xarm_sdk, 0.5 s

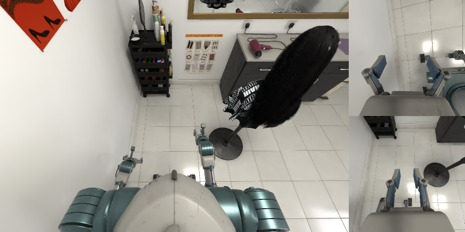R 439 -160 816, 75 2 -66, 4 -100 1, 33. L 308 290 644, 47 8 -88, -15 -98 -16, 96. Base. Head 0 60. Camera 61 0 1676, 50 0 -87, 0 -100 0
right.set_servo_cartesian([438.8, -159.9, 816.5, 178.8, -48.6, 3.1])
right.set_gripper_position(290)
left.set_servo_cartesian([307.6, 290.4, 643.6, -169.6, -26.4, -13.3])
left.set_gripper_position(850)
base.move(0.0, 0.0, 0.0)
head.move(-0.1, 59.9)

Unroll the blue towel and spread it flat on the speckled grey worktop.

right.set_servo_cartesian([440.2, -158.1, 816.0, 178.8, -48.4, 3.1])
left.set_servo_cartesian([308.7, 291.8, 642.4, -169.7, -26.2, -13.3])
base.move(12.3, -21.3, -2.7)
